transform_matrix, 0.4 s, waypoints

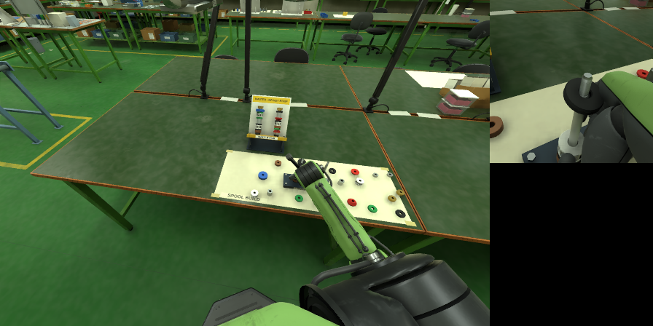R 510 -388 64, 42 13 -90, 29 -96 -1, 25, tips 16 19 107, 16 75 108, 6 43 74, -10 41 64. Base. Head -18 48. Camera 125 -25 663, 64 -21 -74, -31 -95 0
matrix: 0.863 0.288 0.416 0.510 0.257 -0.958 0.130 -0.388 0.436 -0.005 -0.900 0.064; gripper: 0.025; thumb: 0.016 0.019 0.107; index: 0.016 0.075 0.108; middle: 0.006 0.043 0.074; ring: -0.010 0.041 0.064
base: 0.000 0.000 0.000
head: -0.316 0.836

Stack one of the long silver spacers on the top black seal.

matrix: 0.870 0.258 0.420 0.503 0.230 -0.966 0.117 -0.390 0.436 -0.005 -0.900 0.072; thumb: 0.016 0.020 0.107; middle: 0.006 0.043 0.073; ring: -0.010 0.040 0.066
head: -0.314 0.834
